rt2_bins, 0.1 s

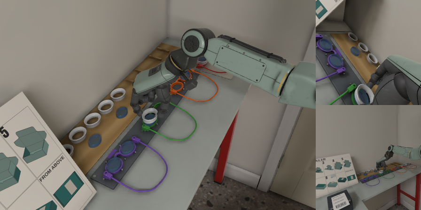R 562 -3 796, 0 0 -100, 93 38 0, 24, tips 19 27 149, 20 85 150, 8 54 76, -14 52 67. Base. Camera 218 587 1428, 36 -66 -66, -88 -47 0

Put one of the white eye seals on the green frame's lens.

0 128 128 127 128 128 128 236 128 128 128 128 128 128 128 128 128 128 128 128 128 128 128
